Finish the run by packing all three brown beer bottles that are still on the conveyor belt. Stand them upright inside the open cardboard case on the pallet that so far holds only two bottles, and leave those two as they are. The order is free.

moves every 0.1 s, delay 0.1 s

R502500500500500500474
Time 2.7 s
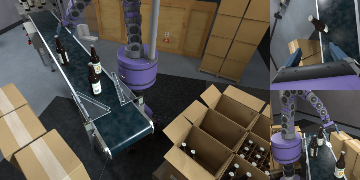C543 R365639553443581513571541557094e448553548

R498502507502498500500
R491503517506495500500
R484504527510491500500
R481505532514486500500
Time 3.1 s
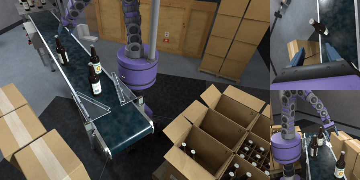C543 R362639557443581514568537563068e446554550

R479507533517482499500
R478507532518481500500
R478508529518481500500
R480511525516483499500
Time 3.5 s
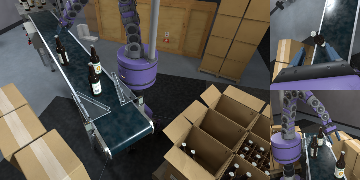C543 R352642571439577518549518585068e439558558

R482513520514486499500
R484515514511490500500
R489512507507493501500
hold
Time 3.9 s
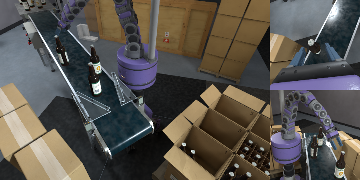C543 R344648579437575521533501594068e430563562

R501500500
hold
hold
hold
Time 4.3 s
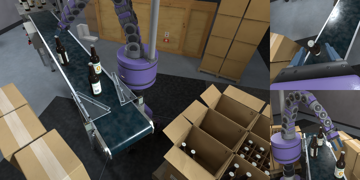C543 R343648579436574521531500595068e429564562

hold
R503500500
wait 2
R502500499
hold
R501501498
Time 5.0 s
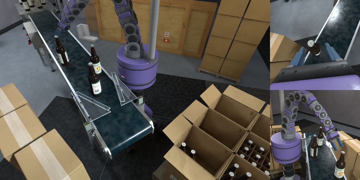C543 R343648579436574521531500595068e429564562

R497507495
R493513492
R488519493
R485521498500500500490
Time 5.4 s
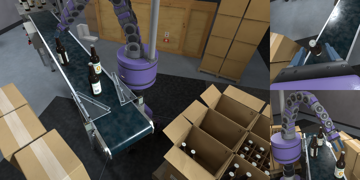C543 R341652577436574521531500595068e426566559

R485520503
R487517505500500500481
R491513504
R495510503
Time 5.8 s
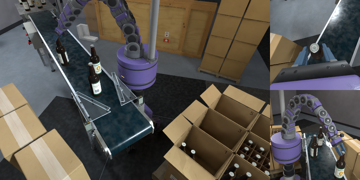C543 R334660578437575521531500595048e418573559

R499505501
hold
R502500500
R502500500500499501460
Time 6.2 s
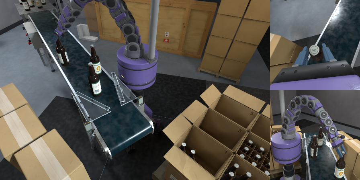C543 R332662578437575521531500595048e415575559

R502500500500499501460
R502500499500500500460
R501500499500500500463
hold
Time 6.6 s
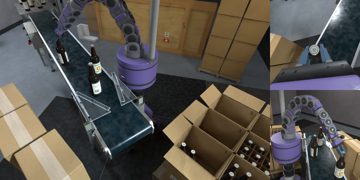C543 R332662578437574521531500595034e415575559

hold
hold
hold
R502492500
R502483500
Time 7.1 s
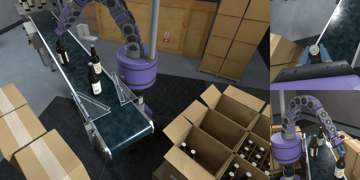C543 R332662578437575521531500595033e415575559

R502471498
R504461493
R504458482501498501500
R504459469501495501500
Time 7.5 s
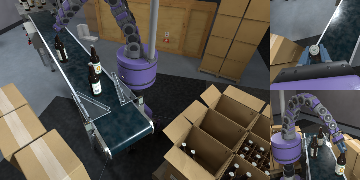C543 R333651577437575520530500595033e420570563

R504465456500493501500
R504472448500492501500
R503478445500491501500
R502481444500491501500
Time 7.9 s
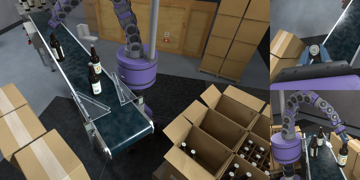C543 R334638558435575514520499598033e426563557

R502484443500491501500
R502487443500491501500
R502489443500491501500
R503489443500491501500
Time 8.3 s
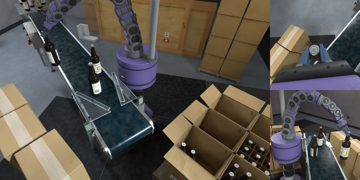C543 R334633530434575504506499600033e427560543

R503490443500490501500
R504491443500490501500
R506493443499491501500
R508493443500491501500
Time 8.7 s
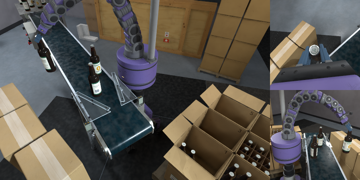C543 R335630509434575496493499600033e427560535

R509494443500491501500
R510494443500491501500
R513495444500491500500
R516496445500491500500
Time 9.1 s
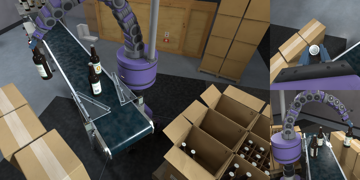C543 R338629484435575487480499598033e427561523

R518495445499492501500
R519493445499492502500
R521494447499491501500
R524496448500491501500
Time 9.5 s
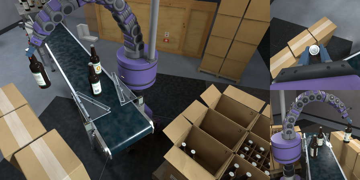C543 R345628461437575479468500595033e429562510

R527497450500491501500
R529497451500492500500
R531497453499492500500
R533497455499491501500
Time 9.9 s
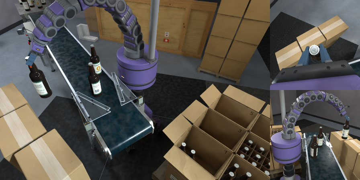C543 R356628438440575472457499590033e434563498

R536496457499491501500
R538495459499492500500
R540496461500492500500
R542497463500491501500
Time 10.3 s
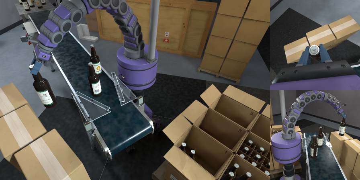C543 R371627419444575464446500584033e441563488

R544497466499491500500
R545496468499492500500
R547497469499492500500
R549498471500491500500
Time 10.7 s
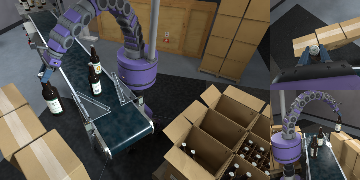C543 R390627403449575458436499577033e451563480

R550497473499491500500
R550497475499492500500
R551498476499492500500
R552498477499491500500
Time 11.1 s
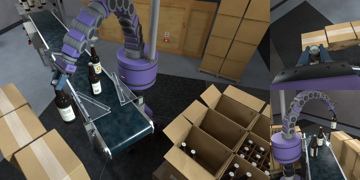C543 R412628391454575452427499568033e462563474

R553498479499491500500
R553499481500492500500
R553500482500492500500
R553500481499491500500
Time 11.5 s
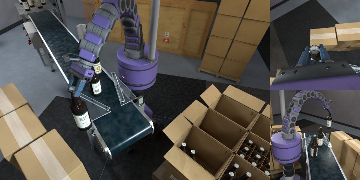C543 R434629381460575447419499559033e474563470

R554500481499491500500
R554501481499491500500
R553502481499491500500
R552502479499492500500
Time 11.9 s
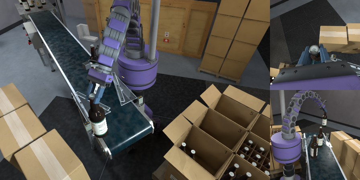C543 R460631371469575441411499546033e488565464

R551503478499492500500
R550504476499492500500
R546504476499493500500
R542502476499494500500
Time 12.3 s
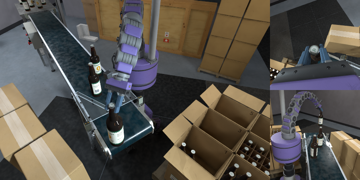C543 R479633361475575439407499537033e497568458

R536502478499494500500
R530501480499495500500
R521499484499497500500
R515499488499498500500
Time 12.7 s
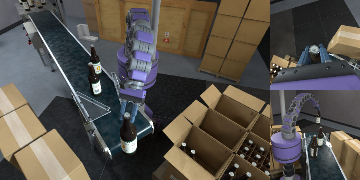C543 R495635349480575437405500530033e505577449

R507497495
hold
R500496504
hold
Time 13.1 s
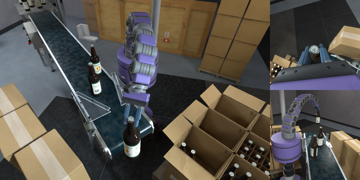C543 R496635347481575436404500529033e506578447

hold
hold
R500496504
R499496505
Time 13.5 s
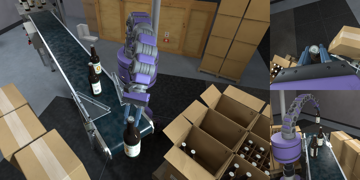C543 R496635347481575437404500529033e506578447

hold
hold
hold
hold
hold
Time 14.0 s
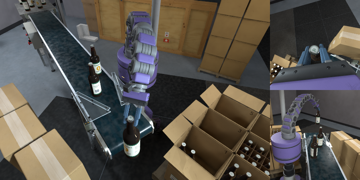C543 R496635347481575437404500529033e506578448

hold
B499501503
B496503507
B494504510
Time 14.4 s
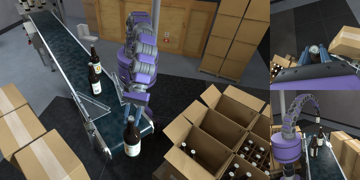C543 R498635348481575436404500528033e508578447

B494504511
B496503509
hold
hold
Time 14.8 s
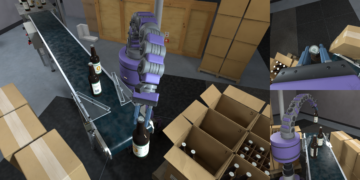C543 R507635347483575436403500526033e512578447

hold
hold
hold
hold
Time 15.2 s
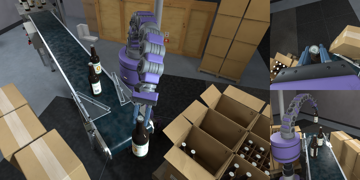C543 R506635348483575436403500526033e512577448

R501497503
hold
hold
hold
hold
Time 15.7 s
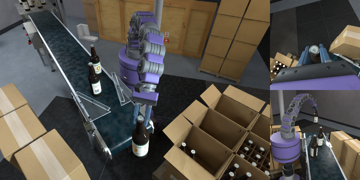C543 R506635348483575436403500526033e512578448

hold
hold
hold
hold
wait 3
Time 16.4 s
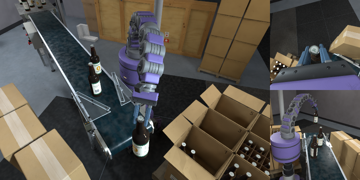C543 R506635347483575436403500526033e512578448

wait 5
B499500500
B497500500
B495500500
B494500500
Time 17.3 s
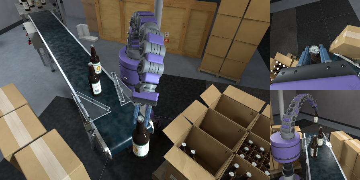C543 R506635348483575436403500526033e513578448

B493500500
B492499500
B491499500
B490500500
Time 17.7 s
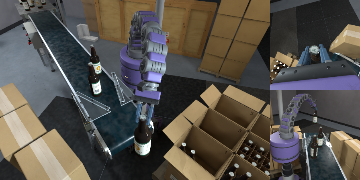C543 R508635349483575436403500526033e515577450

B490500500
B489500500
B489499500
B490499500
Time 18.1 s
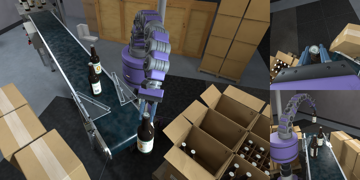C543 R512635353483575436403500526033e519578453

B491500500
B490500500
B491500500
B493500500
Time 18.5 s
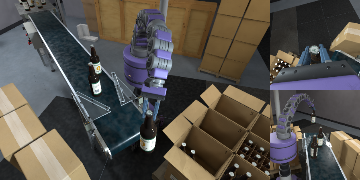C543 R515635355483575436403500526033e521577456

B494500500
B495500500
B496500500
hold
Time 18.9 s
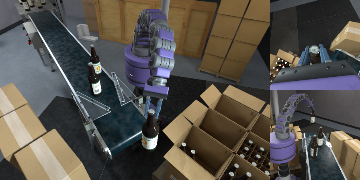C543 R517635356483575436403500526033e524578457

hold
B499499500
R500497504 B497499500
B495500500
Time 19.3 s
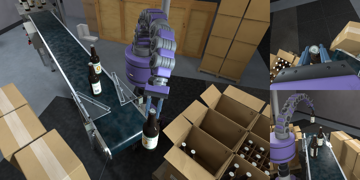C543 R518635357483575436403500526033e524577458

B493500500
B492500500
B491500500
B490500500
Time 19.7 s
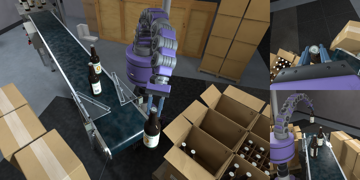C543 R520635359483575436403500526033e526577459

B490500500
B490499500
B490499500
B491500500
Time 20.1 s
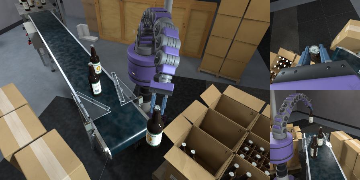C543 R523635362483575436403500526033e530577462

B493500500
B494500500
B495500500
hold
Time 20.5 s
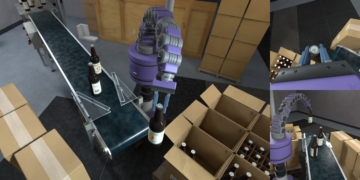C543 R526635364483575436403500526033e532578464

B499501503
B498504513
B496509528
B494515543
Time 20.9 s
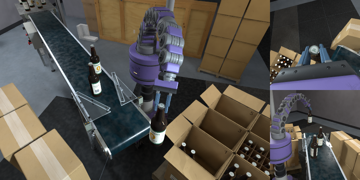C543 R529635364484575436403500524033e535578464

B492519555
B490522565
B489524571
B488524572
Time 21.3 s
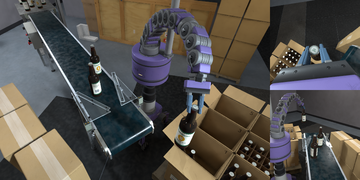C543 R569635362494575434400500509033e559579462

B489522568
B490520562
B492517552
B494512539
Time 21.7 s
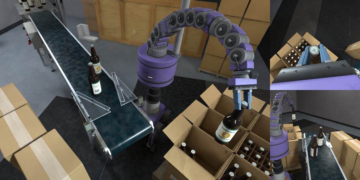C543 R626635372509575434401500487033e594577468

B496508524
hold
hold
hold
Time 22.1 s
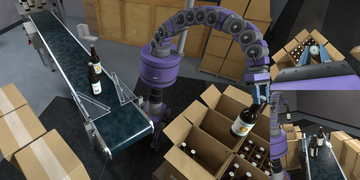C543 R639635377513575435402500481033e600576470

hold
hold
hold
hold
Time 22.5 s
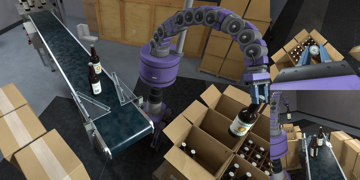C543 R638635377513575435402500481033e600577470

hold
hold
hold
R499498503
R499501503e503509496
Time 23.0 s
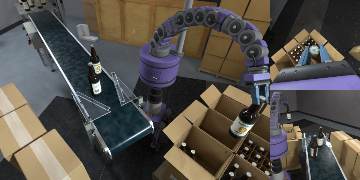C543 R639635377513575435402500481033e601577469

R499507503e503515496
R498515503e503520496
R500520503e504523496
R500520504e504524496
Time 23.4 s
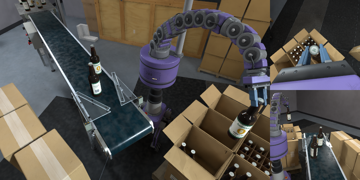C543 R639640377513575435402500481033e601582469

R499516503e503523497
R498515503e503522496
R499514503e503521496
R499514503e503521496
